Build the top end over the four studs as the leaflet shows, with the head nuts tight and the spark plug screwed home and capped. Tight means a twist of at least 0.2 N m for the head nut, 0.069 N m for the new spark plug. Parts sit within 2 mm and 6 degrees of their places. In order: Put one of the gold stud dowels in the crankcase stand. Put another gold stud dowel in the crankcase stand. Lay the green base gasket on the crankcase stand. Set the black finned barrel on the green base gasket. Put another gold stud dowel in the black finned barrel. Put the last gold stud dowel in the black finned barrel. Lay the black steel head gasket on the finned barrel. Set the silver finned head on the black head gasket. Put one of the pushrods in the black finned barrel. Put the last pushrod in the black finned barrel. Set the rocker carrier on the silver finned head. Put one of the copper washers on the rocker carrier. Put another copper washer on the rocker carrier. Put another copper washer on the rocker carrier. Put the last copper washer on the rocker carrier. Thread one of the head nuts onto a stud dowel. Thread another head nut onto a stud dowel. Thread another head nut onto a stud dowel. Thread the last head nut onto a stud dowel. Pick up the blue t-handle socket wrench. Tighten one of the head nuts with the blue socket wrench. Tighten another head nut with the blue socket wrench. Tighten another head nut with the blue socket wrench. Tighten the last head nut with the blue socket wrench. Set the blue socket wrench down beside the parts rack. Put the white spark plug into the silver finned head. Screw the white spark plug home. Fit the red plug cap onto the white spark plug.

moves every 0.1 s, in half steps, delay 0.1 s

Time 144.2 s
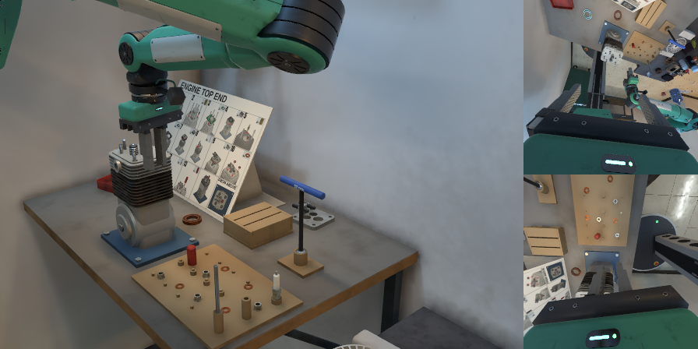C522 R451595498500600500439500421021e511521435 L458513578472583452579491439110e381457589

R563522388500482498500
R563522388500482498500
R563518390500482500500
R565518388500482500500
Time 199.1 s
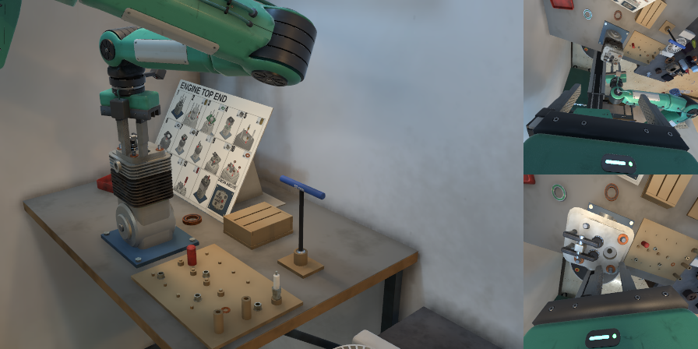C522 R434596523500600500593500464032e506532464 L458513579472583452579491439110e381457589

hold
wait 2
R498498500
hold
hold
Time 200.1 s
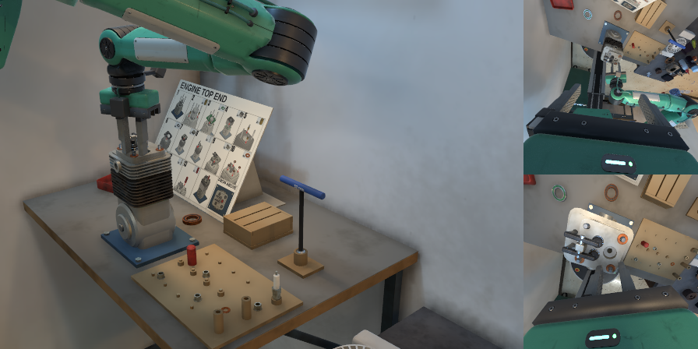C522 R434594523500600500593500464029e506532464 L458513579472583452579491439110e381457589

R505452489
R513472478
R524500466
R538530452
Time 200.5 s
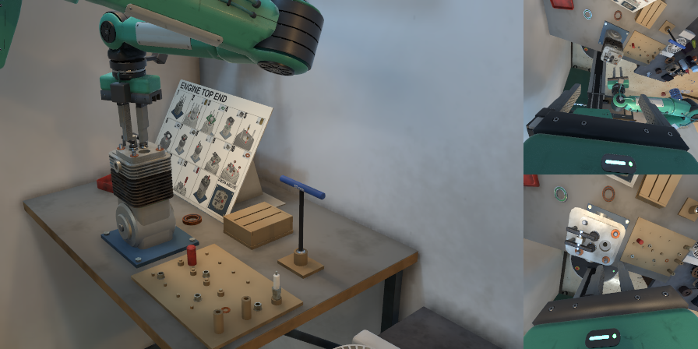C522 R437588519500600500593500464026e508528462 L458513579472583452579491439110e381457589

R546552439
R552564428
R558568421
R562572421
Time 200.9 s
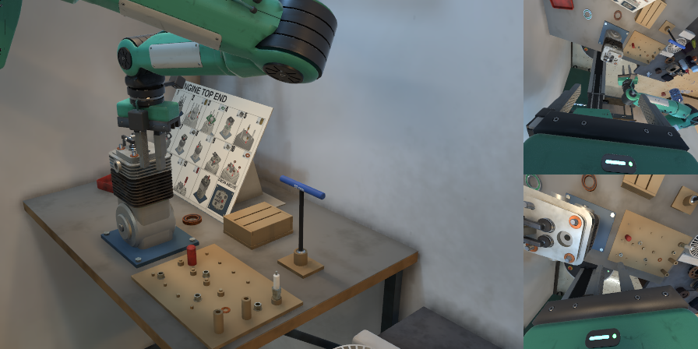C522 R450601504500600500593500464026e510525437 L458513578472583452579491439110e381457589

R564574422
R566574424
R566572424
R566572422
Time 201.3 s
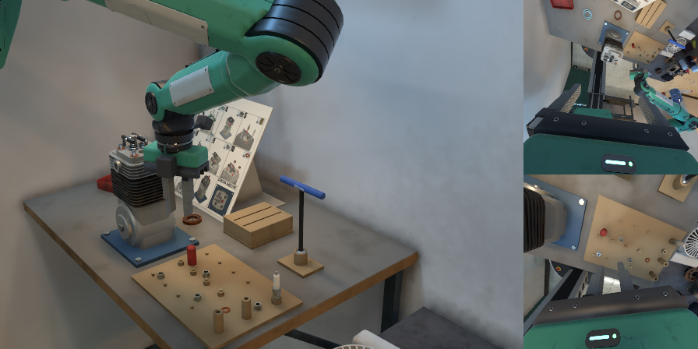C522 R462616489500600500593500464026e509521421 L458513579472583452579491439110e381457589

R563572420
R562572423
R557570429
R544560441
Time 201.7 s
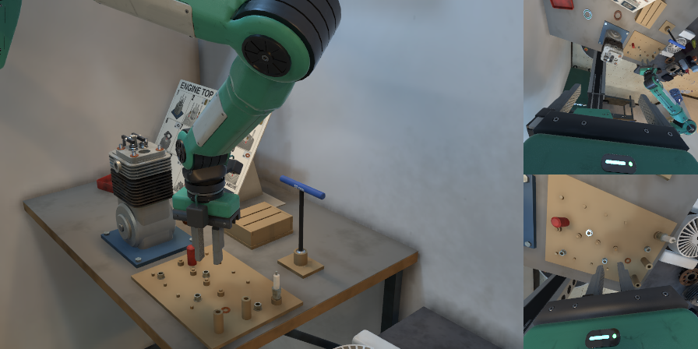C522 R477632472500600500593500464026e506517409 L458513578472583452579491439110e381457589

R532548457e499498494
R517534475e501506506
R505524491e502512514
R498512498
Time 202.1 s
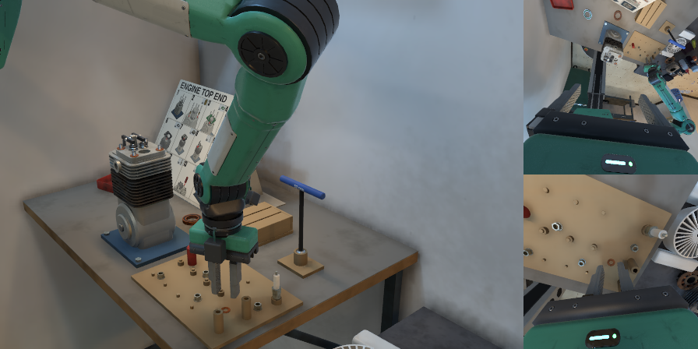C522 R483642464500600500593500464026e505517407 L458513579472583452579491439110e381457589

R498502502
hold
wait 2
R498504500
R498512502
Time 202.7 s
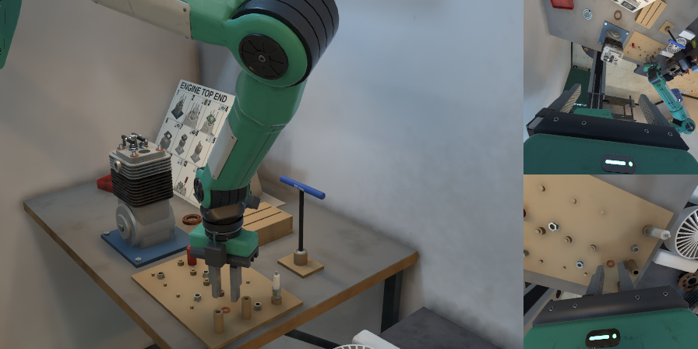C522 R483644464500600500593500464026e505518408 L458513579472583452579491439110e381457589

R496520503
R496524503
R496522503
R496514501
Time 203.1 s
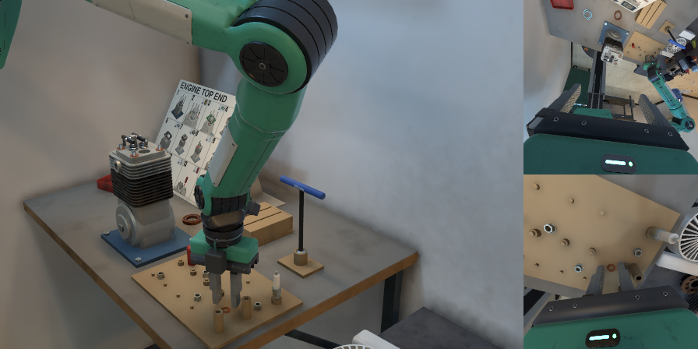C522 R483648465500600500593500464026e505521410 L458513579472583452579491439110e381458589

R498506500
hold
hold
R498498500500500500488
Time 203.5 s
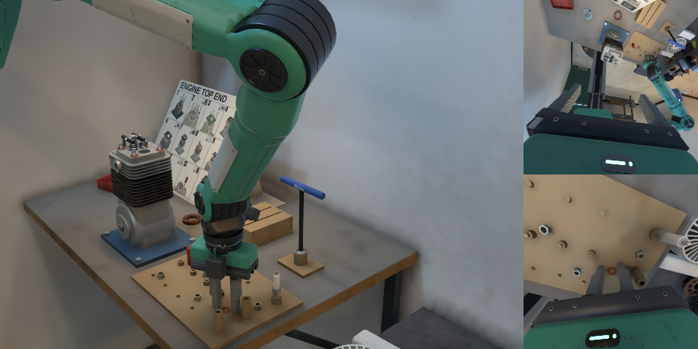C522 R483650465500600500593500464026e505523411 L458513578472583452579491439110e381457589

hold
hold
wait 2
R498498498502500500496
hold
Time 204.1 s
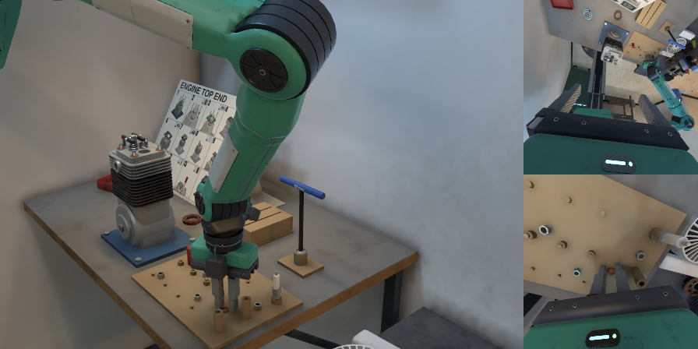C522 R483650465500600500593500464017e505523411 L458513579472583452579491439110e381458589

hold
hold
R498486500
R498470500
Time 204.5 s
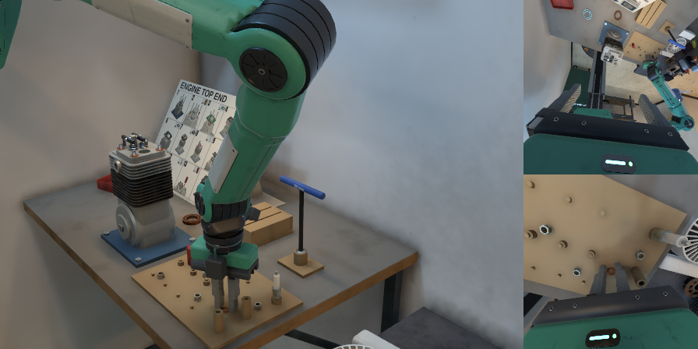C522 R483650465500600501593500464017e505522411 L458513579472583452579491439110e381458589

R494444503
R489426510
R480418529498502500500
R467420549498506500500
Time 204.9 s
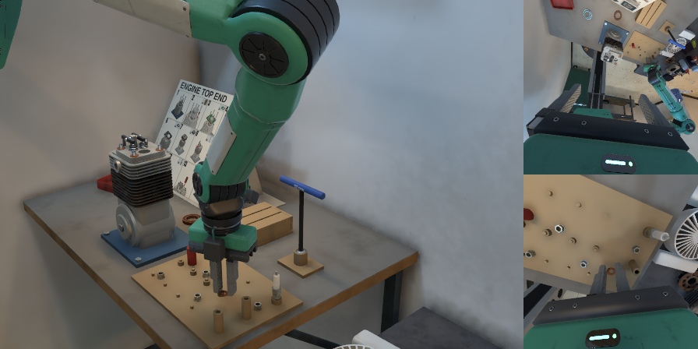C522 R482639466500600501593500464017e505516406 L458513579472583452579491439110e381457589

R452422573500510500500
R442424591500512500500
R439424599500512500500
R439426599500512500500
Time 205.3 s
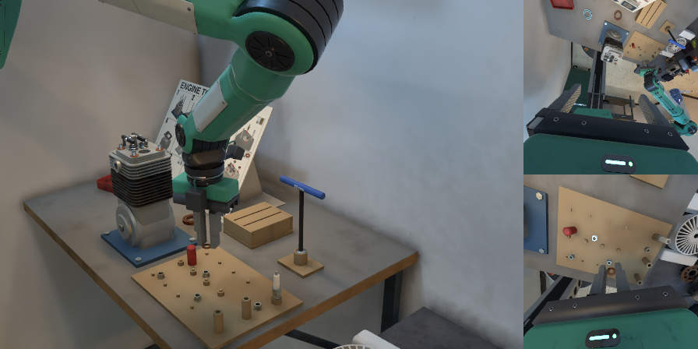C522 R473622481500600500590500457017e507516411 L458513579472583452579491439110e381458589

R437428598500512500500e517526594
R437428596500512500500
R438426594500512500500
R440424593500514500500
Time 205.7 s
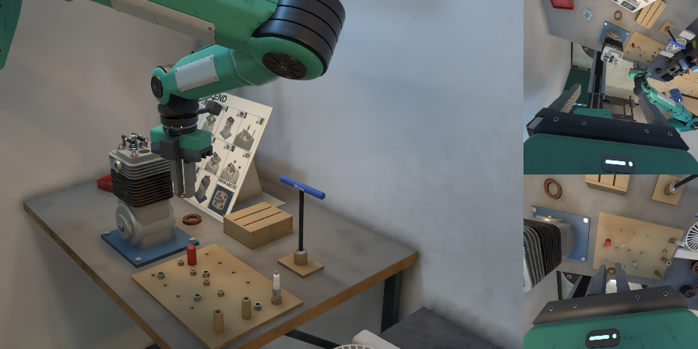C522 R461607502500600501586500449017e511522430 L458513579472583452579491439110e381458589

R441422597500514500500
R441424599500512500500
R443430599500512500500
R445438595500512500500
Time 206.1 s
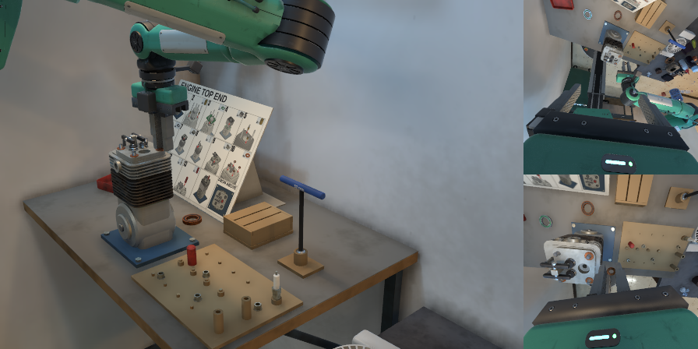C522 R448590523500600500581500441017e510525455 L458513579472583452579491439110e381458589

R453460579500510500500
R462486560500506500500
R475522540500504500500
R487552522
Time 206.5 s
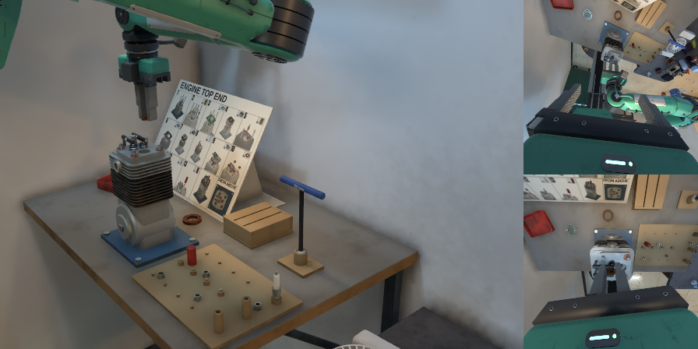C522 R438582541500600500576500435017e505526476 L458513579472583452579491439110e381457589

R495552509502502500500
R498536500
R499516496
R498504498
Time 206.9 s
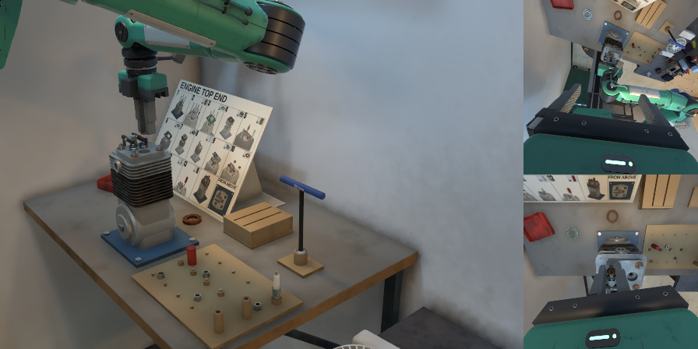C522 R437592544500600500575500434017e502531478 L458513579472583452579491439110e381457589

hold
hold
hold
hold
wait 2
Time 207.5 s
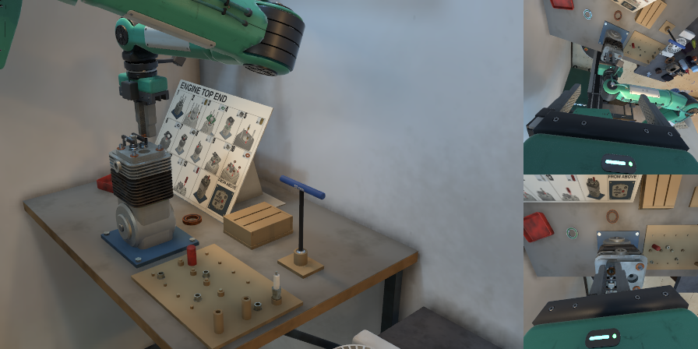C522 R437592544500600500575500434017e502531478 L458513579472583452579491439110e381457589

R498500500
R498500502
R498500502
R498500502
R496502501
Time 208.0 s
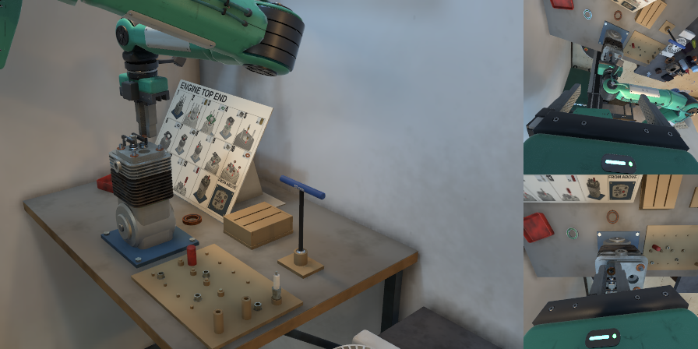C522 R437593544500600500575500434017e502531478 L458513579472583452579491439110e381457589

R495504497
R495502497
R496502499
hold
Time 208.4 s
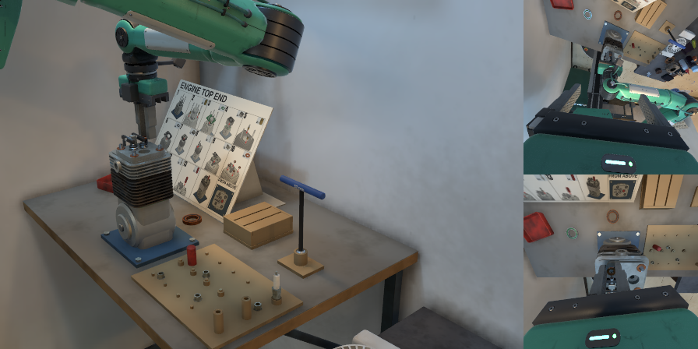C522 R437593544500600500575500434017e502532478 L458513579472583452579491439110e381457589

R498502498
R498502498
R498504498
hold
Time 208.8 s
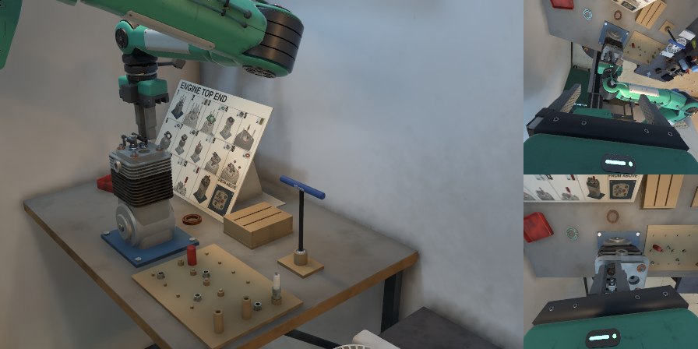C522 R437594544500600500575500434017e502532478 L458513579472583452579491439110e381457589

R498498500
R496498499
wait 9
R496500499
hold
hold
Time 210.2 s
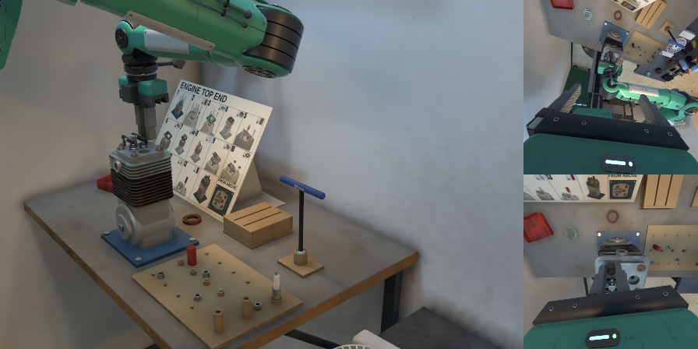C522 R437594544500600500575500434017e502532478 L458513579472583452579491439110e381457589

R497500496
hold
R498500498
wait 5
R498502498
R498504498
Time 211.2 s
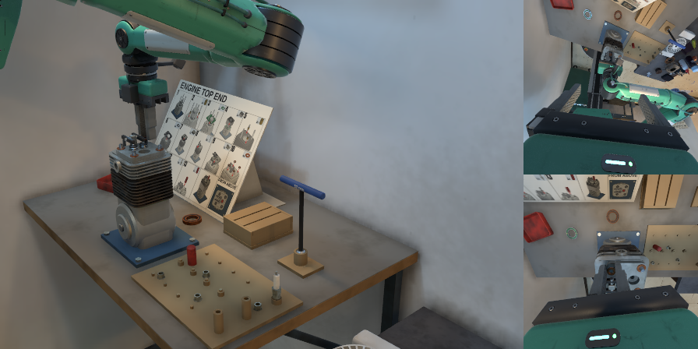C522 R437594544500600500575500434017e502532478 L458513579472583452579491439110e381457589

R498506498
hold
R498498500
R498498498
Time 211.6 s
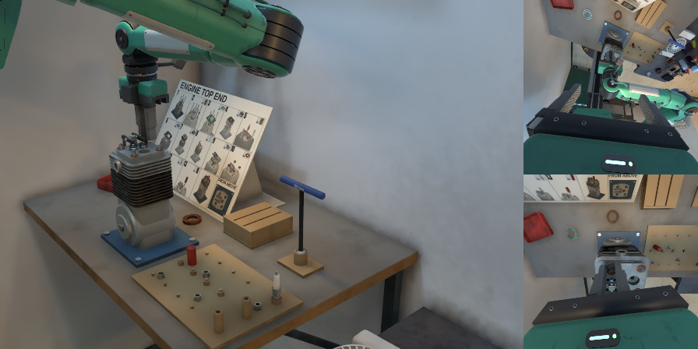C522 R437594544500600500575500434017e502532478 L458513579472583452579491439110e381457589

hold
hold
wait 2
R496492499
R496486499
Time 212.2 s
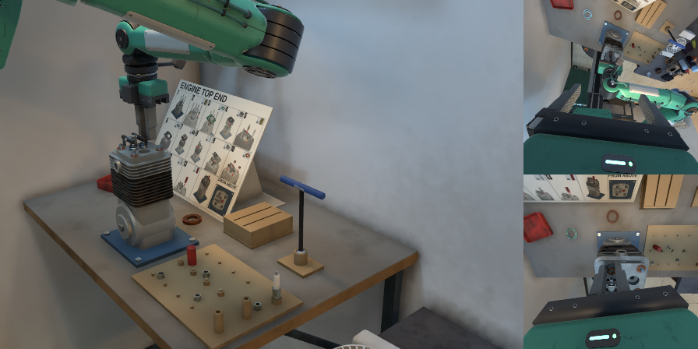C522 R437594544500600500575500434017e502532478 L458513579472583452579491439110e381457589

hold
hold
hold
hold
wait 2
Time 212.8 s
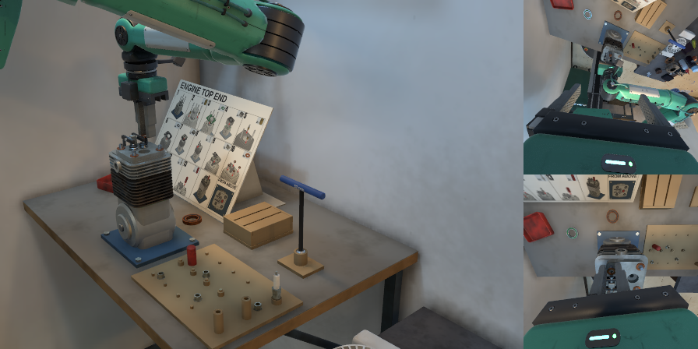C522 R437593544500600500575500434017e502532478 L458513579472583452579491439110e381457589

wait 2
R498498500
R500500502
R501500504
hold
R498502500
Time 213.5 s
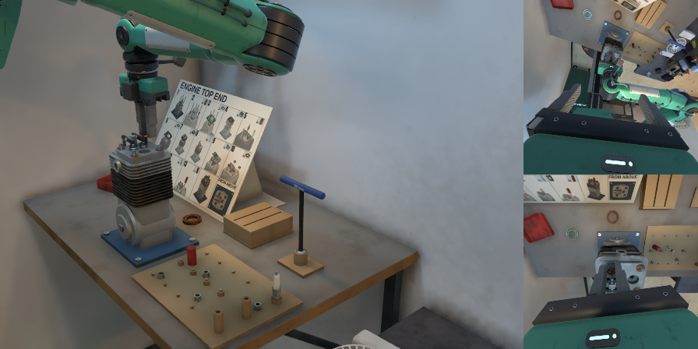C522 R437593545500600500575500434017e502532478 L458513579472583452579491439110e381457589

R496504499
R495504497
hold
R498500498
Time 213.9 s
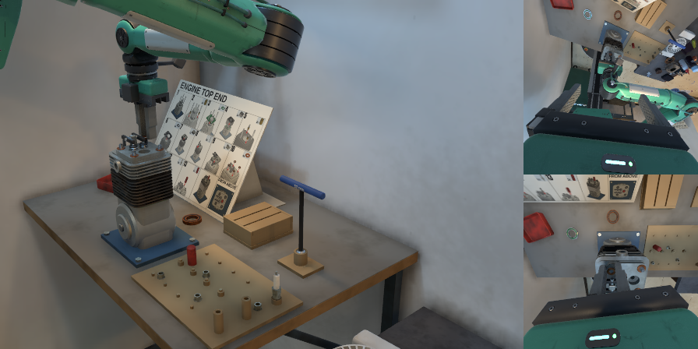C522 R437594544500600500575500434017e502532478 L458513579472583452579491439110e381457589

R498502498
R498504498
R498504500
hold
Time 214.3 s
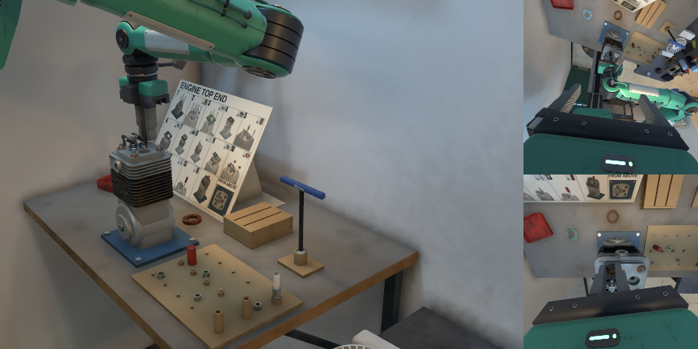C522 R437594544500600500575500434017e502532478 L458513579472583452579491439110e381457589

hold
R498500500
hold
hold
